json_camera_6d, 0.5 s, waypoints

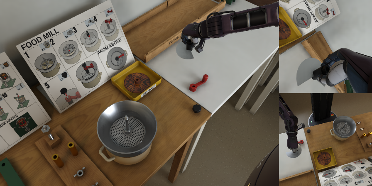R 202 -202 944, 17 35 92, -70 -62 36, 18, tips 13 23 104, 20 54 105, 5 53 105, -8 36 47, -18 35 43. Base. Camera 804, 0 -61 -79
{"arm": {"position": [0.202, -0.202, 0.944], "rotation": [-0.698, 0.702, -0.140, -0.696, -0.619, 0.364], "gripper": 0.018, "thumb": [0.013, 0.023, 0.104], "index": [0.020, 0.054, 0.105], "middle": [0.005, 0.053, 0.105], "ring": [-0.008, 0.036, 0.047], "little": [-0.018, 0.035, 0.043]}, "base": [0.000, 0.000, 0.000]}

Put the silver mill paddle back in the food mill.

{"arm": {"position": [0.202, -0.241, 0.891], "rotation": [-0.699, 0.702, -0.141, -0.696, -0.620, 0.364], "gripper": 0.003, "thumb": [0.015, 0.043, 0.097], "index": [0.018, 0.043, 0.102], "middle": [0.005, 0.044, 0.101], "ring": [-0.008, 0.036, 0.047], "little": [-0.018, 0.035, 0.043]}, "base": [0.000, 0.000, 0.000]}
